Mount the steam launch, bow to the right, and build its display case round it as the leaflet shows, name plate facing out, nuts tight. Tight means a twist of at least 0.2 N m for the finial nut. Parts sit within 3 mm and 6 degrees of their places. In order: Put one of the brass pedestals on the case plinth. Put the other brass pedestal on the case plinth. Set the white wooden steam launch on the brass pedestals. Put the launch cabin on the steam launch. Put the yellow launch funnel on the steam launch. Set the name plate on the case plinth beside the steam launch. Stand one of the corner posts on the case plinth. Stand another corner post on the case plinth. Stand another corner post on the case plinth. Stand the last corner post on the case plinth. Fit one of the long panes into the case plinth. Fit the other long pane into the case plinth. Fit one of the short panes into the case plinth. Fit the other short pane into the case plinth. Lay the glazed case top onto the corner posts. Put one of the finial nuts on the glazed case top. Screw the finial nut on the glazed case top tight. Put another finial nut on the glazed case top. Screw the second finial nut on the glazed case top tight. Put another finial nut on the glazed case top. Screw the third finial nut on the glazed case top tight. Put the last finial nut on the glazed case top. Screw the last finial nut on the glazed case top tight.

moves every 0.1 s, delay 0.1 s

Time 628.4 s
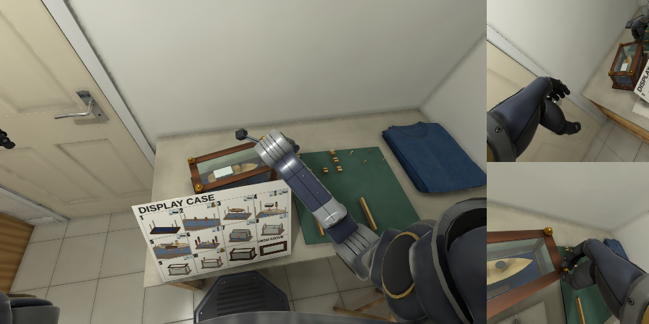C556 R527649351500600500549500587007t514534624i524556624m506557623r490541557l479541552e565628275 L385580303508598519465521409066t515494625i521413625m504413625r488412622l473411609e381590218 E491556

Rt500497500i500504500m500503500
Rt500496500i500505500m500504500
Rt501496501i500508501m500505501r500500502l501500502
Rt501497501m500505502l500500502
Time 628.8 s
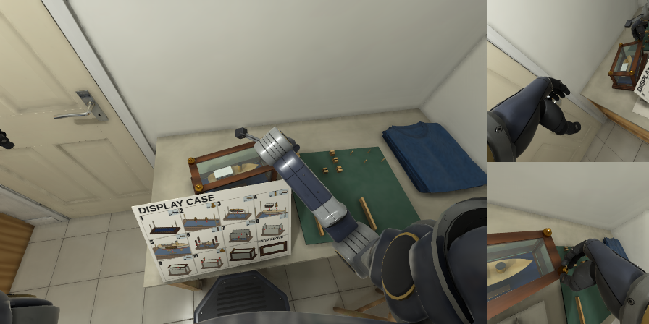C556 R527648351500600500549500587014t514531624i523559624m506560623r490540558l478540553e565628276 L385580302508598520465521409066t515494625i521413625m504413625r488412622l473411609e381590218 E491556

R501499499501490500500t501498500r500501504l500500504
R501499499500468500500i500502500m500503501r500500504
R502499498500453500500t500499500r500500504l500500503
R502499497501448500500e510503474
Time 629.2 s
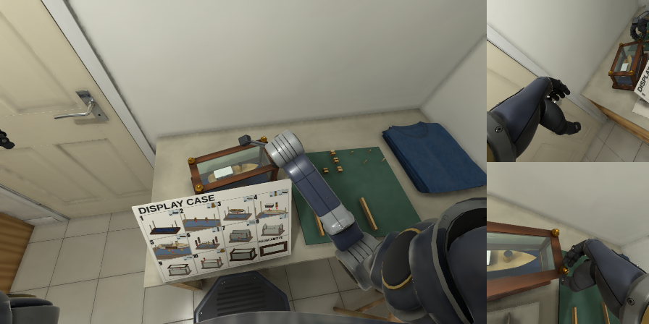C556 R527648350500600499528501596023t515528624i523566625m506565625r490541562l478540556e566629270 L385580302508598519465521409066t515494625i521413625m504413625r488412622l473411609e381590218 E491556

R502499498501447501500r500500502l500500502
R502499499500447501500r500500502
R502500500500446500500l501500501
R503500500500446501500
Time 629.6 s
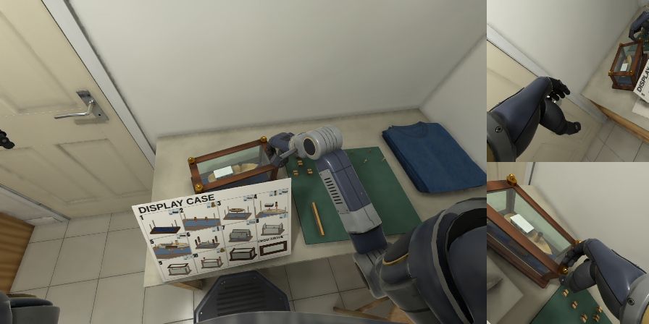C556 R527648350501600500442501581025t515527624i523566625m506567625r490540566l478539559e574628266 L385580303508598520465521409066t515494625i521413625m504413625r488412622l473411609e381590218 E491556

R503499499500447501500
R503499498500447501500
R502499499500447501500
R501499500500447501500e504466550
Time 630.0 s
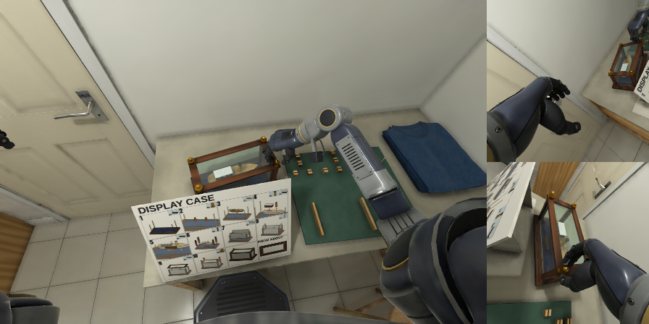C556 R527649350501600500401501513025t515527624i523566625m506567625r490540566l479540559e587617281 L385580302508598520465521409066t515494625i521413625m504413625r488412622l473411609e381590218 E491556

R501499500500447501500t500505500i500496500m500495500
R501501501500447500500
R501503500500458500500t500505500i500496500m500495500
R501506499t500501500i501500500m501500500
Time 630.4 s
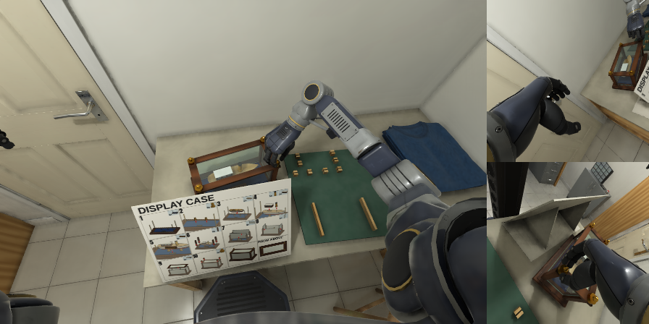C556 R528649350500600500421500438016t515531624i523563625m506562625r490540566l479540559e584603302 L385580302508598519465521409066t515494625i521413625m504413625r488412622l473411609e381590217 E491556

R501508498500508500500t500505499i500498500m500498500r500500499
R502507498500533499500t501510497i499495499m500497500r500500497l500500498e514518474
R503507499500548499500t502517494i498492497m500495499e518526459
R502506499500553500500r500500497l500500497e512531452
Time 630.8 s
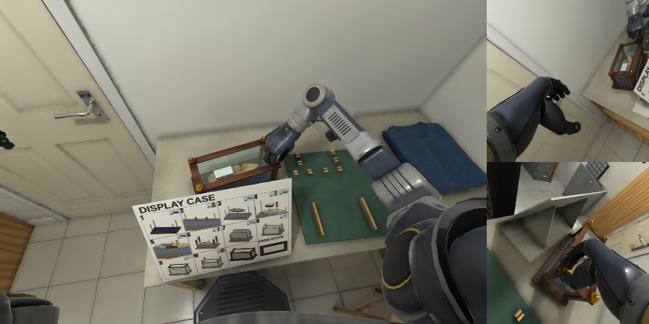C556 R528650350500600500414500449011t514533624i523560625m506558623r490540565l479540559e585604301 L385580302508598520465521409066t515494625i521413625m504413625r488412622l473411609e381590218 E491556

R501506499499554500500i500496499m500495500r500500497e503533449
R500506499499554500500m500495499r500500497l501501498e494532450
R500506499500554500500m500496499r500500497l501501498
R500506499500554500500
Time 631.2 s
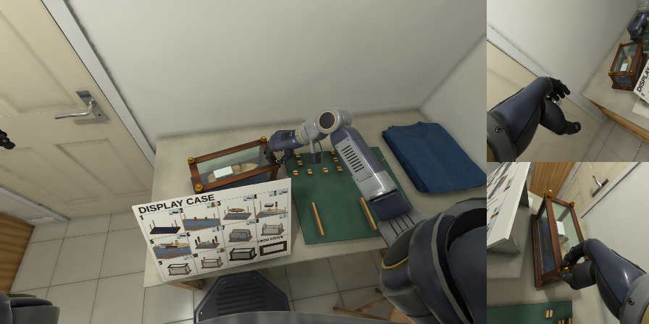C556 R527650351500600500407500536006t515536623i523558624m506557623r490540561l479540555e587617281 L385580303508598520465521409066t515494625i521413625m504413625r488412622l473411609e381590218 E491556

R500506499499554500500r500500497l500500498
R499506500499554500500
R499506500499553500500r499501498l500500498
R500506500499552500500
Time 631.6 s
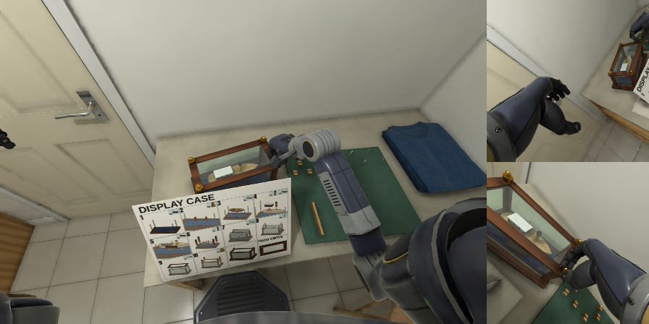C556 R527650351500600500462500592006t514536623i523557624m506557623r491540558l479540553e573628265 L385580303508598520465521409066t515494625i521413625m504413625r488412622l473411609e381590219 E491556

R500506500500552500500e486502511
R500506501500553501500r500501499l500501499e494496528
R500504501500545501500t502508498i499498500m500497500
R500499501500524500500t500501500i500499500m500499500r500499500l500500501
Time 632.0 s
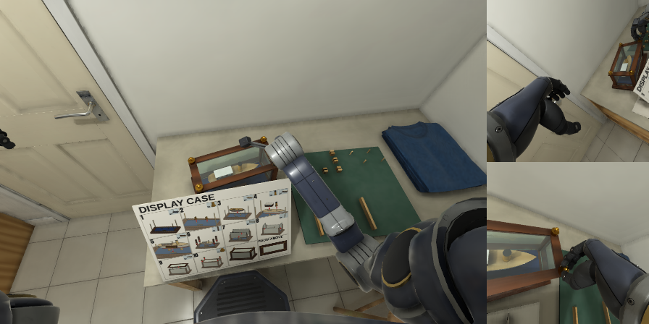C556 R527650351500600500537500593006t514536623i523557624m506557623r490542557l478541551e566629270 L385580303508598520465521409066t515494625i521413625m504413625r488412622l473411609e381590219 E491556

R500495500500506500500t500499500i500501500m500501500r500499501l500499501
Rt500498500i500503500m500502500
Rt501497500i500505500m500503500
R502498499t501497500m500503500
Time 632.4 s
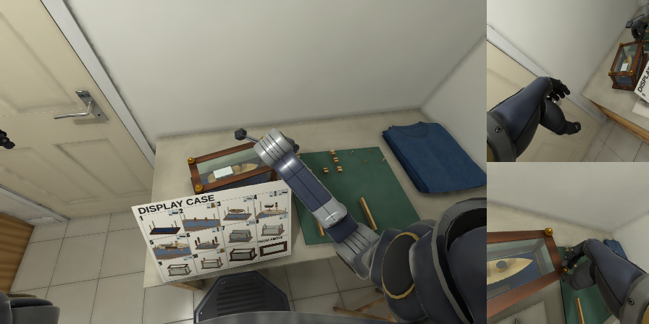C556 R526649350501600500547500588011t513534623i523559624m507560623r490541557l478540552e565628275 L385580302508598519465521409066t515494625i521413625m504413625r488412622l473411609e381590218 E491556

Rt501497500i500503500m500503500r500500501l501500501
Rt501497501i500504501m500503501r500500504l501499504
R501500500500499501500t501497501m500504502r500499504
R501499499500482501500t500497501i500503501r500498503
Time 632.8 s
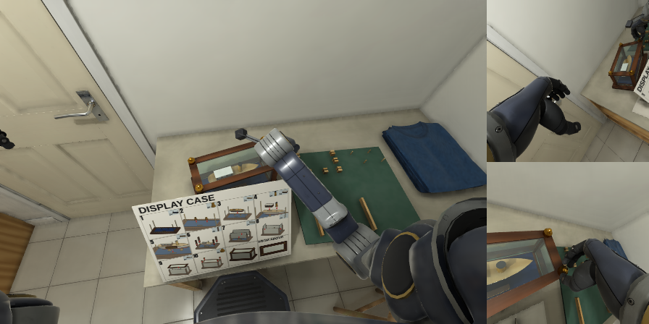C556 R527649351500600500547500588019t515530624i523564625m507564624r490540560l479540555e565628275 L385580302508598520465521409066t515494625i521413625m504413625r488412622l473411609e381590218 E491556

R502499498500460500500t500498500r500500502l500500502e508506470
R502499497500450500500m500501500r500500502
R502499498501447501500r500500502l500500502
R501499499501447501500i500501500r500500502l500500502e524493498
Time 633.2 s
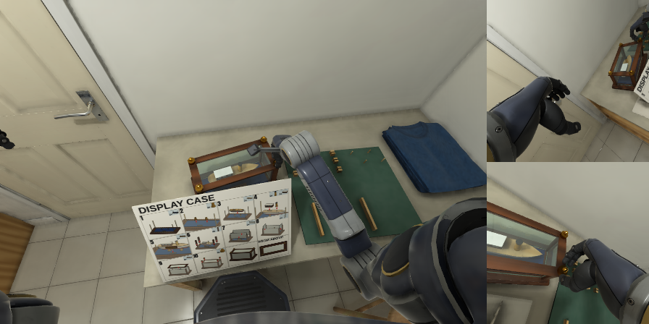C556 R527648350500600499489501599024t515527624i523566625m507566625r490540563l479539557e568630266 L385580302508598520465521409066t515494625i521413625m504413625r488412622l473411609e381590218 E491556

R502500499501447500500
R503500499500447500500r500501501
R502500499500447501500r500501501
R502499499500446501500
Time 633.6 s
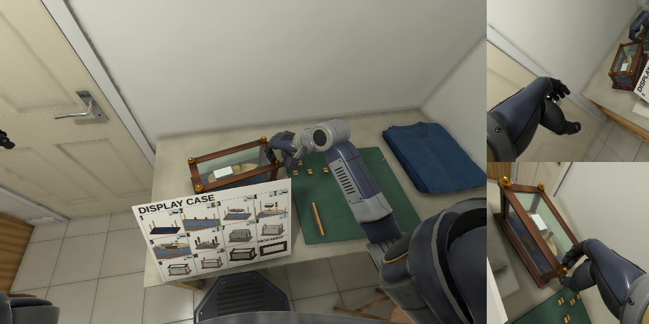C556 R527649350501600500427501568024t515527624i523567625m507566625r490540565l478539559e581624270 L385580303508598519465521409066t515494625i521413625m504413625r488412622l473411609e381590218 E491556

R502499499499446501500
R502498499499447501500
R501498500500447501500t500502500i500498500m500498500
R501500500500447500500t500504500i500495500m500495500
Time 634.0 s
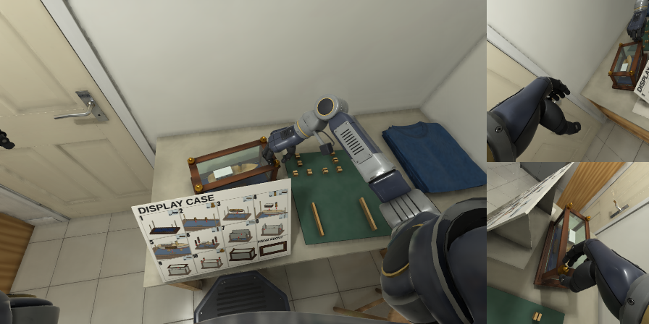C556 R528649350500600500401500483024t515527624i523567625m507566625r490540566l478539559e588611289 L385580302508598520465521409066t515494625i521413625m504413625r488412622l473411609e381590218 E491556

R501502500500449500500e481469545
R500504500500467500500t500504500i500495500m500495500
R500507500500492500500t500503500
R502508498500519500500t500499500i500499500m500500501
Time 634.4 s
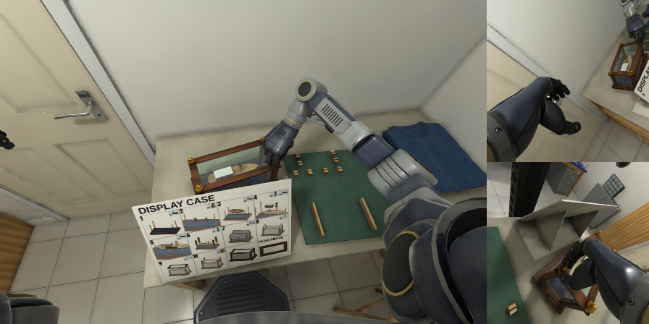C556 R528649350500600500428500431015t515531624i523562625m507561625r490540566l478539559e582600306 L385580302508598519465521409066t515494625i521413625m504413625r488412622l473411609e381590217 E491556

R503507499501541499500t501505499i500497499m500499501r500500499
R503507499500551499500t502512497i499494498m500497500r500500497l501500498e518529455
R503507499499554500500t502517495i499492498m499495499
R502506499499554500500r500500497l501500497
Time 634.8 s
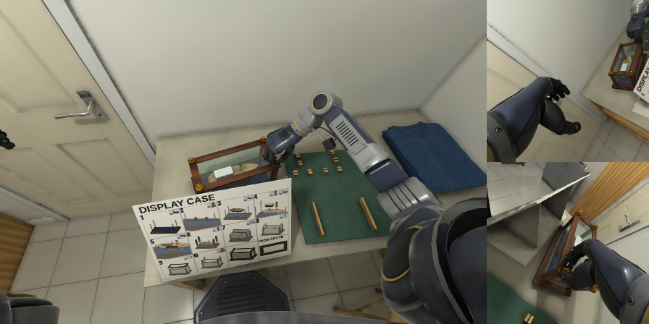C556 R527650351500600501401500483007t515534624i523557624m506557623r490540564l479539558e588608295 L385580303508598520465521409066t515494625i521413625m504413625r488412622l473411609e381590218 E491556

R501506499500554499500i499494498m500495499r500500497
R501506499500554500500t502514495r500500497l500500498
R500506499499554500500t502513496i499495498r500500497l500500498
R500506500499554500500t502512496m500496500l500501498
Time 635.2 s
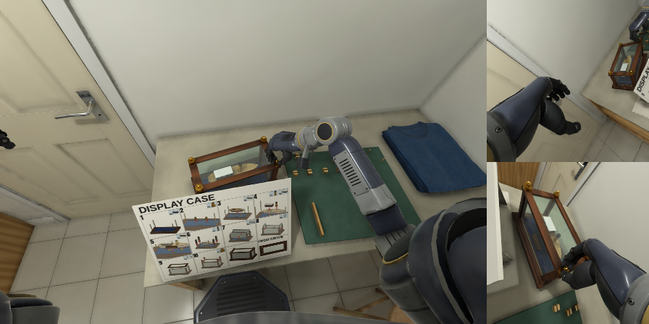C556 R527650351500600501420499560006t515536623i523557625m506557623r490540560l479540555e585621274 L385580303508598520465521409066t515494625i521413625m504413625r488412622l473411609e381590219 E491556

R500506500500553500500t502511497r500501497l500501498e461520473
R500506500499554500500i499496499l500501498e466514485
R500506500499554501500t502510497m500497500l500501498e476507501
R501506500500554501500t502509497i499497499r499501499e486501517
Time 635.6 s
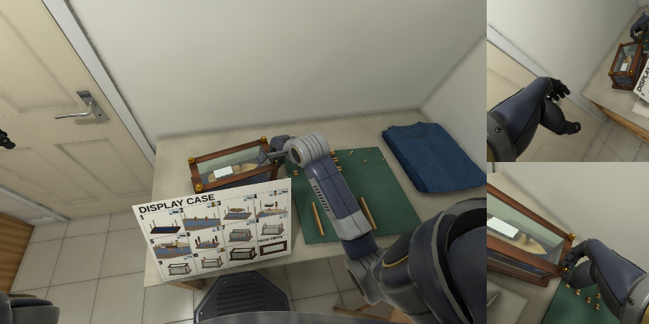C556 R527650351500600500488500599006t515536624i523557625m506556623r490541557l479541552e570630264 L385580303508598520465521409066t515494625i521413625m504413625r488412622l473411609e381590219 E491556

R501506500500552501500t501507498m500498500e491495531
R500501500500535501500t500503499i500499499m500499500r500501500e494494528
R500496500t500499500i500501500m500501500r501499501l500500501
R501495500t500498500i500502500m500501500
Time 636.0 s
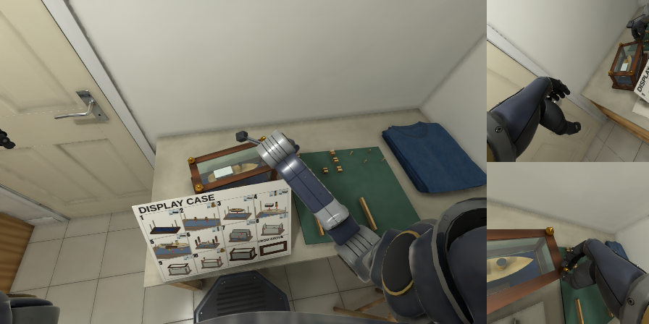C556 R527650351500600500546500589007t514535624i523557624m506557623r490542557l478541552e566628274 L385580303508598519465521409066t515494625i521413625m504413625r488412622l473411609e381590218 E491556

Rt500497500i500504501m500502500
Rt500497500i500505500m500504500
Rt501495500i500507500m500506501r500499502l501498502
Rm500506501r499499504l500498503
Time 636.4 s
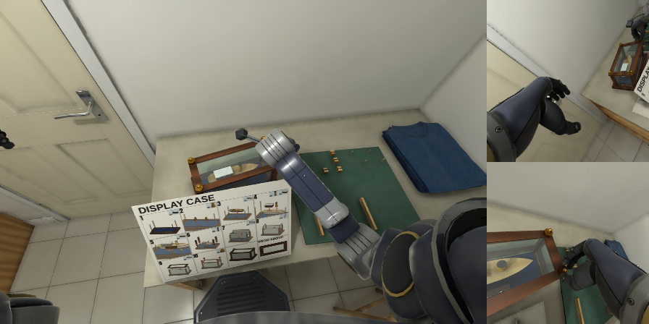C556 R527649351500600500546500589015t514531624i523561625m506561623r491541558l478541553e566628275 L385580302508598520465521409066t515494625i521413625m504413625r488412622l473411609e381590218 E491556

R501500499500499500500i500504501l500500503
R502500499500484500500t500498501m500503501l500500503
R502499498500462500500r500501504l500500503
R502499497500450500500l500500502e509504470
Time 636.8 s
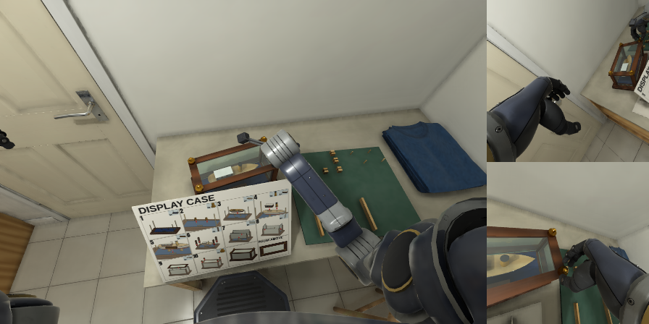C556 R527649351500600500537500593024t515528624i523567625m506566624r490540562l478540556e567628272 L385580302508598519465521409066t515494625i521413625m504413625r488412622l473411609e381590218 E491556

R501499498501447501500r500501503l500500502
R502499499501447501500r500500502l501500501
R502499500501447500500e536485514
R502500499500447500500l501499501
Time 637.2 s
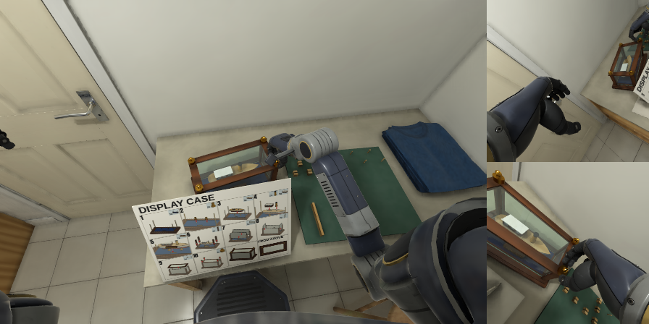C556 R527649350501600500451500587025t515527625i523567626m506567625r490540566l479540559e573628265 L385580303508598520465521409066t515494625i521413625m504413625r488412622l473411609e381590218 E491556

R503500499500447501500
R503499499500447501500
R502498499500447501500
R501498499499447501500
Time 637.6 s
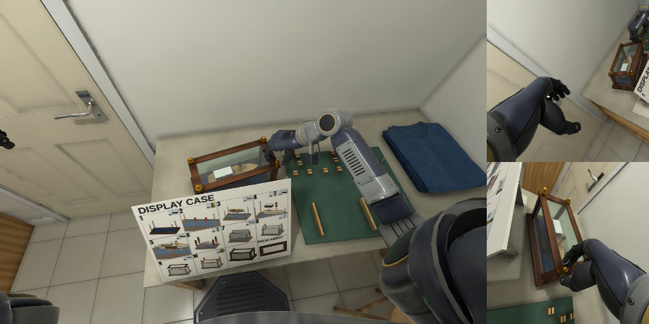C556 R527649350501600500406501534025t515527625i523567626m506567625r490540566l479539560e588617279 L385580302508598519465521409066t515494625i521413625m504413625r488412622l473411609e381590218 E491556

R501499500500447500500t500503500i500498500m500499501
R501500501500446500500t500506500i500494500m500496501
R501501500500447500500t500506500m500495500e480468546
R501504500500465501500t500505500i500495500m500494500
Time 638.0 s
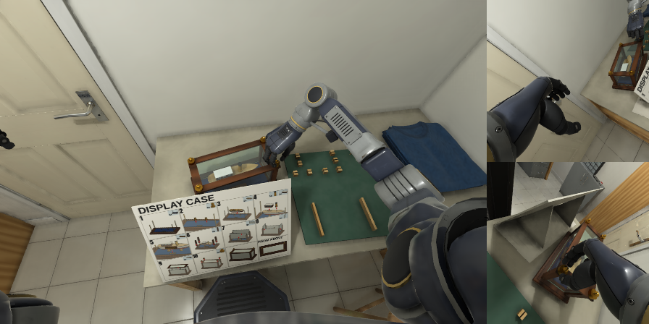C556 R528649350500600500411500454021t515529625i523564626m506565626r490540566l479539560e586604300 L385580302508598519465521409066t515494625i521413625m504413625r488412622l473411609e381590218 E491556

R501507500500489500500t501505499i500497499m500497499r500500499l500500499
R502507498500516500500t501507498i500497499m500496498r500500497l500500498
R502506498500539500500l500500497
R502506498500551500500t501508498i500497500m500496499r500500497e519529456
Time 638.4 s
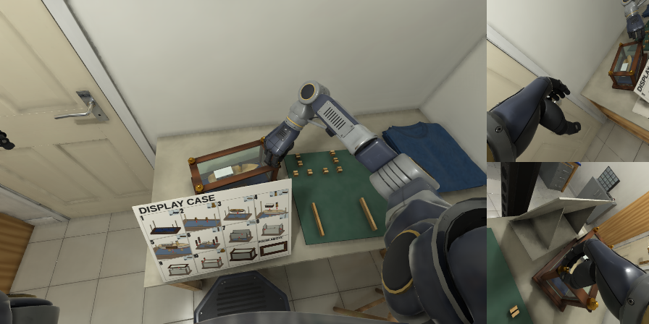C556 R528650350499600500423500437012t515533625i523559625m506562625r490540565l479539559e584601305 L385580302508598520465521409066t515494625i521413625m504413625r488412622l473411609e381590218 E491556

R501506498500554500500l500501498
R501506499500554500500r500501498
R500506499499554499500
R500506499499554500500i499499499l500500499
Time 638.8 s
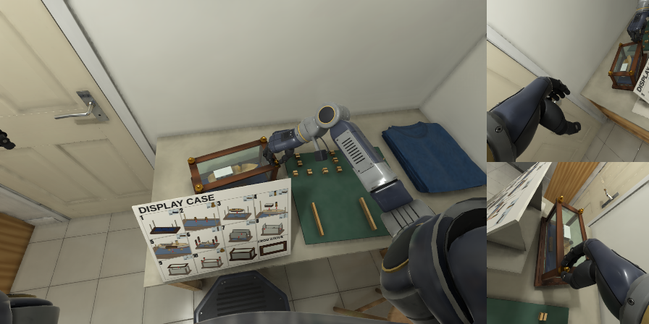C556 R527650350500600501402500520010t513535624i524558625m507562625r490541562l479540556e589614285 L385580303508598520465521409066t515494625i521413625m504413625r488412622l473411609e381591218 E491556

R500506500500554500500r500501499
R500506500500553500500
R500505500500553500500r500500499l501500499e462522472
R500505501499554500500e464516483
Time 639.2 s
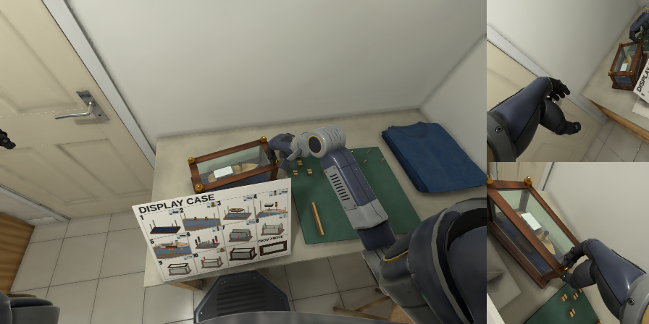C556 R527650351500600500446500584010t513535624i523558625m506562625r490542561l478540555e578626268 L385580303508598520465521409066t515494625i521413625m504413625r488412622l473411609e381590219 E491556

R500505501500554501500e472509497
R501506501500554501500e484502513
R501505501500553500500t502505499e490496530
R501501501500538500500t501502500m500498500e493495528
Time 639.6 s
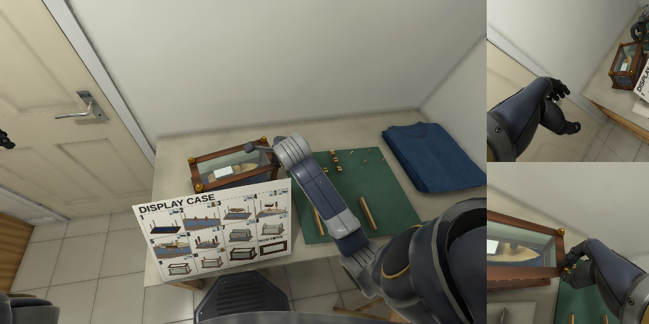C556 R527650351500600500523500597010t513535624i523558624m506562625r490541560l479540554e568630268 L385580303508598520465521409066t515494625i521413625m504413625r488412622l473411609e381590219 E491556

R501496500t500499500i500501500m500501500
R501495499t500498500i500502500m500502500
Rt500497500i500504500m500504500
Rt500496500i500505500m500505500
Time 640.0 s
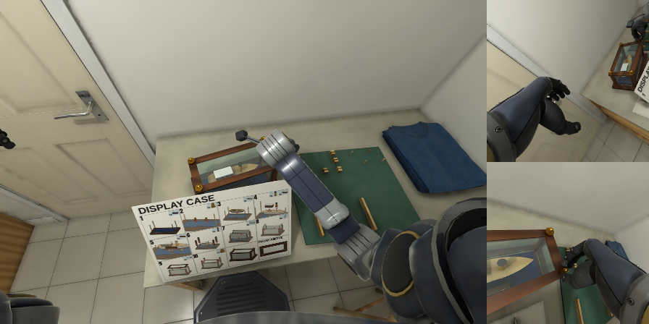C556 R527649350500600499545500589013t513533624i523559624m506563625r490541560l479540554e566628274 L385580302508598519465521409066t515494625i521413625m504413625r488412622l473411609e381590218 E491556

Rt501495500i500505501m500503500r500500502l500500502
R501499500i501504501l500499503
R501499500501493500500t501497500i501503501r500500503l500499504
R502500499500473500500t501499500l500500502
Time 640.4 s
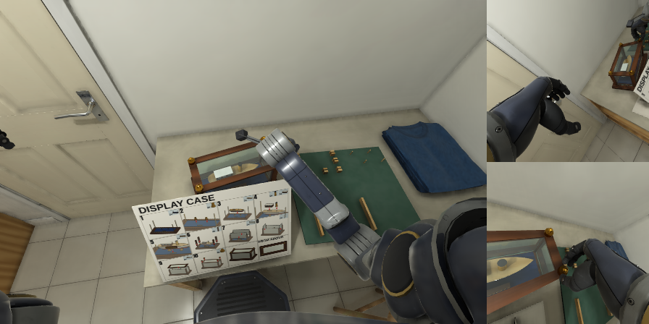C556 R526649351500600500544500590023t514528624i524565625m507567625r490541562l479539557e566628275 L385580302508598520465521409066t515494625i521413625m504413625r488412622l473411609e381590218 E491556

R502500498500455500500t501499500r500500502l500500502e510505470
R502498498501448501500i500501500r500500502
R502498498501446501500
R502499499501446500500r500499501
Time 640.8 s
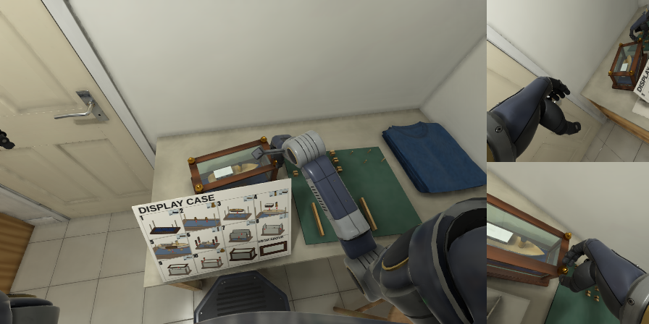C556 R527649350500600499488501599024t515527624i524566626m507567625r490541565l479539559e570629265 L385580302508598520465521409066t515494625i521413625m504413625r488412622l473411609e381590218 E491556

R502500499500447500500
R502500499500447501500
R502499499500447501500
R503499499500447501500
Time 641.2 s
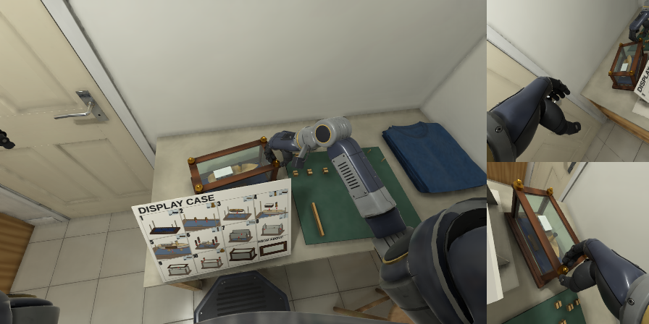C556 R527649350501600500414500551025t515527624i524567626m507567625r490540566l479539559e584622272 L385580302508598519465521409066t515494625i521413625m504413625r488412622l473411609e381590218 E491556

R502499499500446501500
R501498500500447501500e501466551
R501499500500447500500t500505500i500494500m500495500
R501501500500447500500
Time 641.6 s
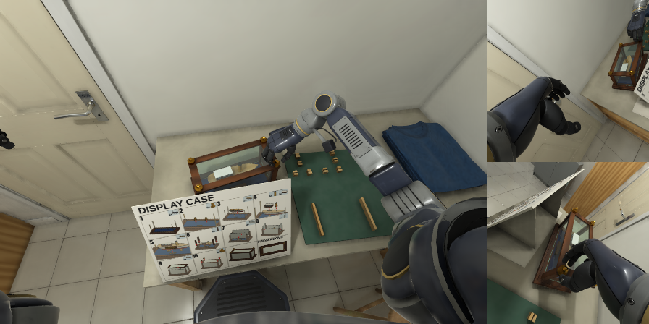C556 R528649350500600501404500472025t515527624i524567626m507567625r490540566l479539559e589608292 L385580302508598520465521409066t515494625i521413625m504413625r488412622l473411609e381590218 E491556

R500503500500454500500i500494500m500495500
R500505500500477500500t500504500m500496500
R502508499500503500500t500503499i499497499m500498499
R503508498500528499500t501508497i499495498m500496499r500500498l500501498e515515478
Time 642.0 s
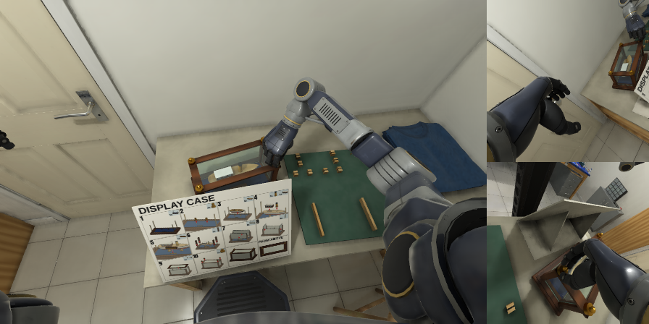C556 R528650350499600500430499429012t515533624i524560626m506559624r490540566l479539559e582599307 L385580302508598520465521409066t515494625i521413625m504413625r488412622l473411609e381590218 E491556

R503507499500546499500t502514495i499492497m499495498r500500497l501500497e521524462
R503506499500553500500t502516495m499495499l501501497e518530453
R502506499500554500500i499494498r500500497l501501498
R501506499499554499500r500500497l500500498
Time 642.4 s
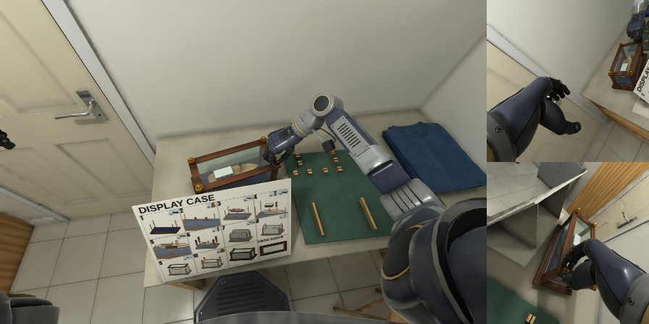C556 R527650350499600501401499487007t514535623i524557624m506557622r491540563l479540556e589608294 L385580302508598520465521409066t515494625i521413625m504413625r488412622l473411609e381590218 E491556

R501506499499554499500t502513496i498493498l500500498
R501506499500554500500r500500497l500500498
R500506499500554500500
R500506500500554500500i499494498r499501497l500501498
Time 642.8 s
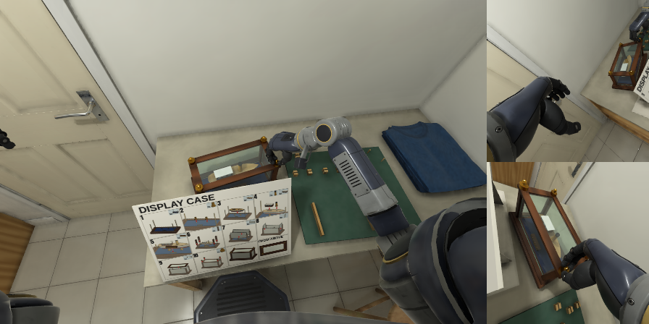C556 R527650351500600500422500563006t514536623i524557625m505557622r491540559l479540554e586621274 L385580303508598520465521409066t515494625i521413625m504413625r488412622l473411609e381590219 E491556

R500506501500554501500
R500506501499554501500e466514488
R500506501499554500500r500501499l500501499e479505506
R501506501499554500500e487499522
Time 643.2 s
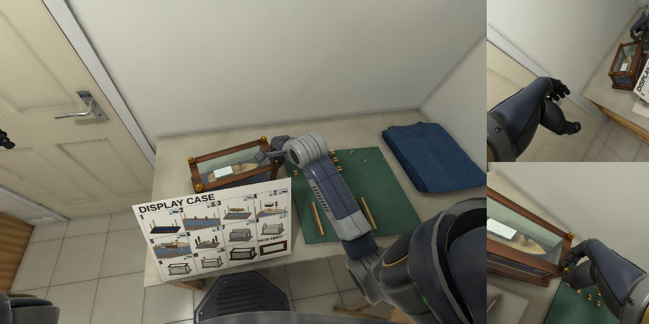C556 R527650351500600500482500598006t513536623i524556625m505557623r490541557l478541552e570629265 L385580303508598520465521409066t515494625i521413625m504413625r488412622l473411609e381590219 E491556

R501504501500547501500t502508498i499496499m500497500e491496529
R501499500501526501500t500502500i500499500m500499500l500499500
R501495500t500499500i500501500m500501500r500499501l500499501
Rt500498500i500503500m500502500
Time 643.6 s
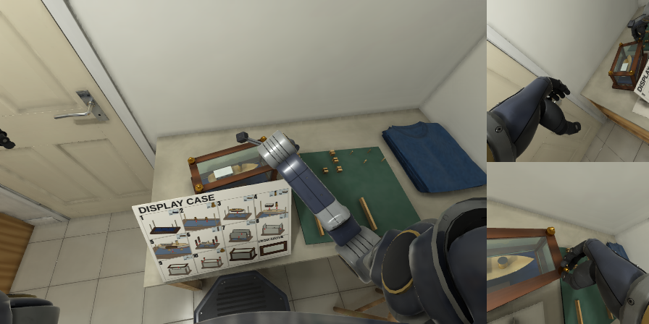C556 R527650351500600500543500590007t513535624i524556625m505557623r490542556l478541551e567628274 L385580303508598519465521409066t515494625i521413625m504413625r488412622l473411609e381590218 E491556

Rt500497500i500505500m500503500
R501498499500500500500t500496500i500507500m500505500r500500501
Rt501496500i500507500m500505501r500500502l501498503
Rt502496501m501505502r500501505
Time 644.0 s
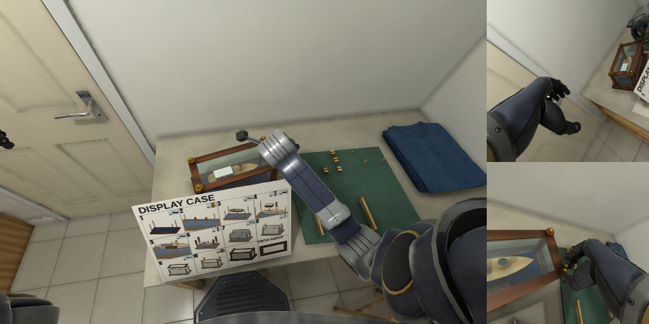C556 R526649351500600500543500590014t513531624i524561625m505561623r490541558l478541552e566628275 L385580302508598520465521409066t515494625i521413625m504413625r488412622l473411609e381590218 E491556

R502499499501493500500i500503501r500500504l501499505
R502499498500473500500m501502501
R501499498500455500500r500500502l500500503e510504471
R502499498501448501500m500501500r500500502
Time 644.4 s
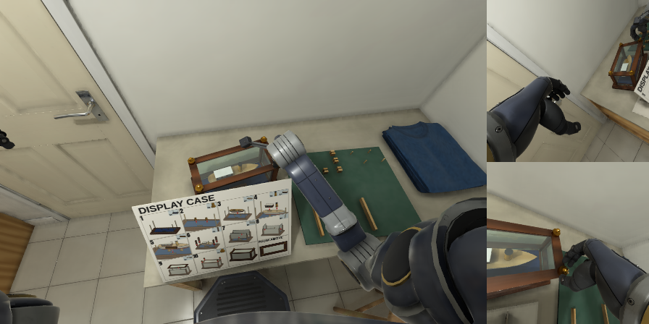C556 R527649350500600499516501599024t515527625i524567626m506566625r490541562l479539558e568629270 L385580302508598519465521409066t515494625i521413625m504413625r488412622l473411609e381590218 E491556

R502499498501447501500r500500502l500500502
R502499499501447500500r500500502e535486510
R502500499500447500500
R503500499499447501500
